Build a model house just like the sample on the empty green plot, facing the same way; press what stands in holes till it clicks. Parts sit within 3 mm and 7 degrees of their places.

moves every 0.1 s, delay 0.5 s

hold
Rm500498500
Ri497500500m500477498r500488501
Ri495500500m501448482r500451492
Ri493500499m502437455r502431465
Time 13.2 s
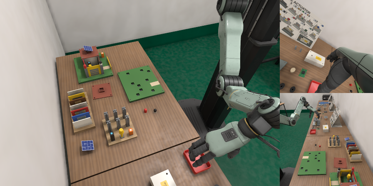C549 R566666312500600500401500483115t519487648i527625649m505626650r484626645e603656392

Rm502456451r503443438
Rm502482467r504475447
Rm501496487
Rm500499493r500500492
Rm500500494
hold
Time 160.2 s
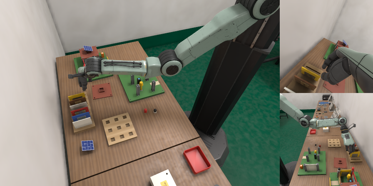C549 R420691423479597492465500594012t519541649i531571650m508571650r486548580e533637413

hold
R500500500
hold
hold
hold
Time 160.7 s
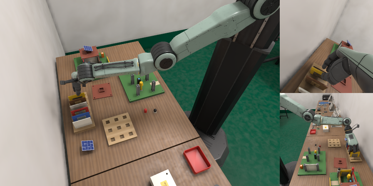C549 R415694418479597492465500594012t519541649i531571650m508571650r486548580e526627410

hold
R500503500500499499500
R499507500
R499513500
R500517500
R500511500
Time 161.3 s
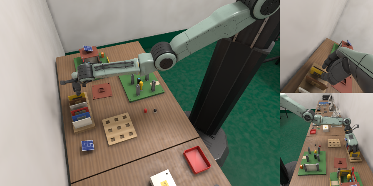C549 R415694418479597492465500594012t519541649i531571650m508571650r486548580e526627410

R500503500
hold
hold
Rt500501500i500498500m500498500
Rt500505500i500495500m500494500
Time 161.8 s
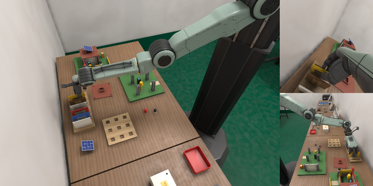C549 R415700418480598492464500593012t519541649i531571650m508571650r486548580e524623410

Ri500495500
Rt500504500i500495500m500494499
Ri500495500m500498499
Rt500503499i500499499m500498499
Rt501509497i499497498m500496498r500501497
Rt502515495i498495498m500493497r500500496
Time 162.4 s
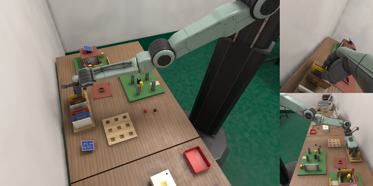C549 R415700418480598492464500593003t519544649i531567650m508566650r486548580e524623410

R500498500i498494498m499493496
R500490500t501514495i499493497m499492496r500500497
R501482500r500500497
R507480501r500500497
R513482502i498494498r500501497
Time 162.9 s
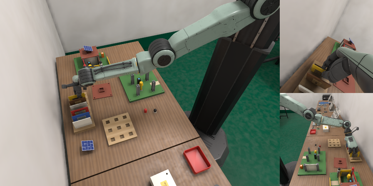C549 R415700418480598492464500593000t520546648i531565650m508565650r486549577e524623410

R515484503r500501497
R515485503
R520487504r500501497
R527489505
R531490506501500500500
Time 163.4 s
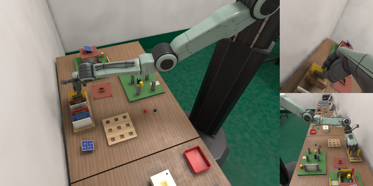C549 R418692419479597492464500593000t520547648i531565649m508565650r486549572e529632411

R534490507i499492497r500502499
R539491508
R544492509501501500500
R548492510
R552491510
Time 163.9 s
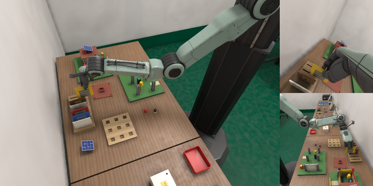C549 R430685421479597492464500593000t520547648i530565650m508565650r486550568e541645413

R553490511
R553490511501501499500
R553491511
R553491511501500499500
R553490511501500499500
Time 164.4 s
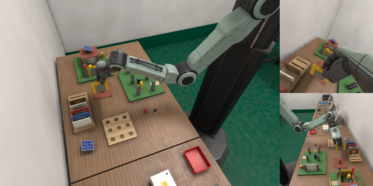C549 R458679427477597493464498593000t520547648i531565650m508565650r486552568e560660416

R553490511501501499500
R552492510501501499500
R549495510
R545499509501500499500
R539504508
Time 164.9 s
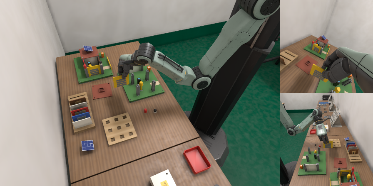C549 R484673432477597495465497594000t520547648i531565650m508565650r486552568e581670419

R526510506
R513513503
R504509501
hold
R500501500
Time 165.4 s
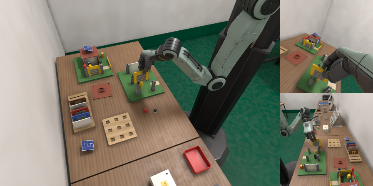C549 R512672437477597496465496594000t520547648i531565650m508565650r486552568e602674423

hold
hold
hold
hold
R500501501
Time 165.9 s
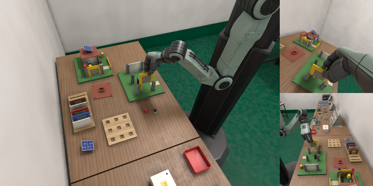C549 R514675437478597496465496594000t520547648i531565650m508565650r486552568e608674424

R500503501500500501500
R501503500
R501503500500500501500
R500505500
R500507500
hold
R500501500
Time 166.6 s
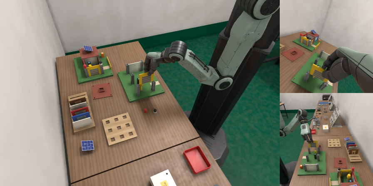C549 R514676438477597496465495594000t520547648i531565650m508565650r486552568e609674424

hold
hold
R500506500
R500514500
R500521500
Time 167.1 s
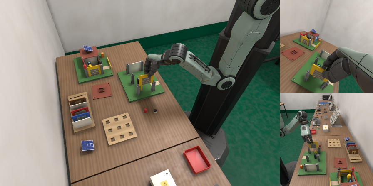C549 R514679438476597496465495594000t520547648i531565650m508565650r486552568e611674424

R501526500
R501529500
R500527500
R500521500
R501514500
R501507500
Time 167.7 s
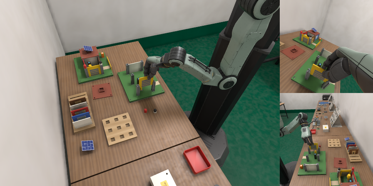C549 R514686438477597496465495594000t520547648i531565650m508565650r486552568e617674425

hold
hold
Rt500506498i499496499m500496499
Rt499500500i500499500m500499500
Rt500499500i500501500m500501500
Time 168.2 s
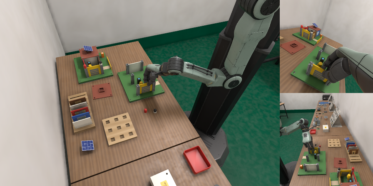C549 R514697438476597496465495594000t520547648i531565650m508565650r486552568e621674426

hold
Rt500500499i500501500m500501500
Rt500499500i500501500m500501500
Rt500497500i500504500m500504500
Rt500497500
Rt500498500m500503500r500499503
Rm500502500r500499506
R500495500i500501500r500499506
R500486500t500499501r500499506
R492479498r500498505
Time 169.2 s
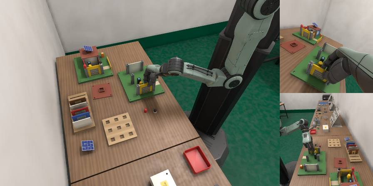C549 R514697438476597496466495594007t520543648i531569650m508569650r486552568e622674426

R479477494r500498505
R465480489
R455489487
R450496486499499499500
R450500485
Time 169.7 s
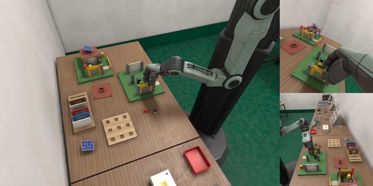C549 R514693438476597496466495594011t519541649i531571650m508571650r486550576e618674425

R450502485499500500500
R450502485
R450502485499500500500
R450503485
R450503485
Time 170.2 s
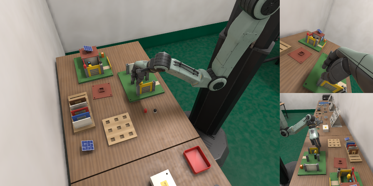C549 R491687431478597495465496594011t519541649i531571650m508571650r486548580e591672420

R450502485499499501500
R451502485
R452503486499500500500
R455503487
R458503488499500501500
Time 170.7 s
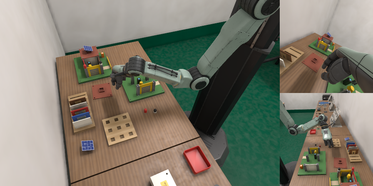C549 R464688423479598494465498594011t519541649i531571650m508571650r486548580e567664415

R462503489
R466503490
R470504491
R475505492
R482508494499499501500
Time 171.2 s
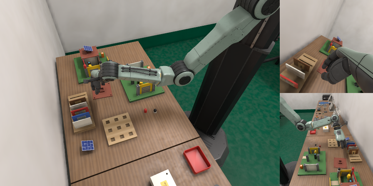C549 R437690416480598493465499594011t519541649i531571650m508571650r486548580e544648410

R489509496
hold
R499501500
hold
hold
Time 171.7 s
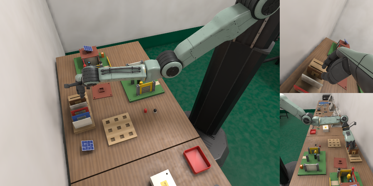C549 R420692411479598493465500594011t519541649i531571650m508571650r486548580e530632406

hold
hold
R500503500
R500507500500501500500
R500509500
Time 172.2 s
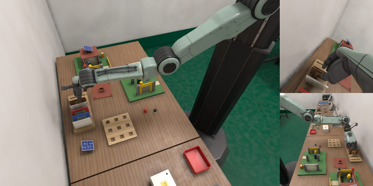C549 R418694410479597492464500593011t519541649i531571650m508571650r486548580e529630406

R500510500
R500511500
R500509500
R500505500
hold
hold
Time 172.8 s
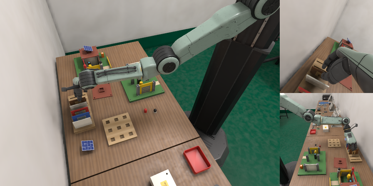C549 R418697410479597492465500594011t519541649i531571650m508571650r486548580e528629406

hold
Rt500503500i500498500m500498500
Rt500506500i500495500m500494500
Ri500495500
Rt500506500i499494500m500494500
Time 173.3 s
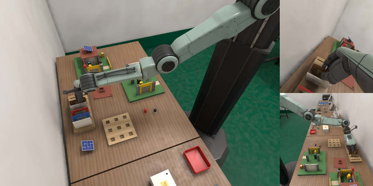C549 R418700410479597492465500594011t519541649i531571650m508571650r486548580e527628406

R500498500t500501500m500499500
R500491500t501507498i499498499m500497498r500500499
R501483500t501513495i499496497m499494496r500500496
R506479503t502517494i499494497m499493496
R513479506t502515494r500500496
R516481507i498492498m500492497r500500497
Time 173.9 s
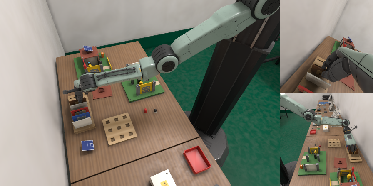C549 R418700410479597492465500594001t519545650i531566651m508566651r486548580e527628406

R517484508500496499500t501514495i498492497r500500497
R520488510501491499500r500501497
R523491512501489499500
R526492513501487498500r500501497
R529492514502485498500
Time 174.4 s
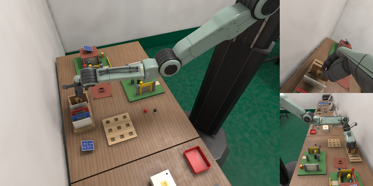C549 R423689412478597492465500594000t520548648i531566650m508566650r486549574e534637407

R531493516502483499500r500501497
R533494516501482499500
R534494517501482499500
R535493517501482499500
R535493517500482499500
